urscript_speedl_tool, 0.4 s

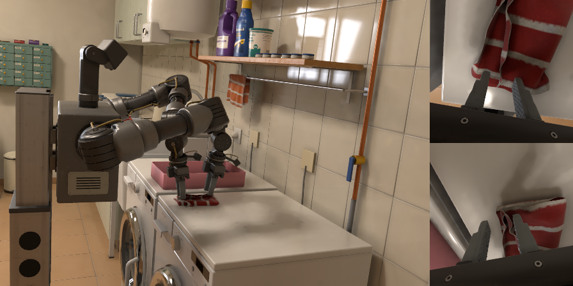R 17 487 1609, -14 99 4, 35 9 -93, 35. L -87 494 1547, 15 99 5, 35 -1 -94, 35. Base. Camera 1375, 2 18 98, 100 -8 0

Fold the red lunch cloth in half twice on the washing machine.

speedl(in_tool([0.001, -0.009, 0.007, 0.00, 0.00, 0.00]), a=5) # right
rq_move(195) # right
speedl(in_tool([-0.003, 0.000, 0.013, -0.06, 0.00, -0.01]), a=5) # left
rq_move(196) # left
set_base([0.000, 0.000, 0.000])
